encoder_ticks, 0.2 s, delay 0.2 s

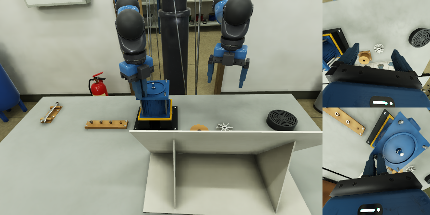R joints -12 15 86 0 -101 -31, 518 -119 163, 0 0 -100, -69 72 0, 11. L joints -7 5 101 0 -105 -13, 460 171 169, 0 0 -100, 34 94 0, 94. Torso joints 840. Camera 1042 -4 525, -78 -7 -63, -5 100 -6
1907,2220,3021,2049,900,1692,11,1972,2100,3192,2049,852,1900,94,840

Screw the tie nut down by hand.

1910,2220,3023,2049,899,1784,10,1972,2099,3193,2048,852,1900,94,840
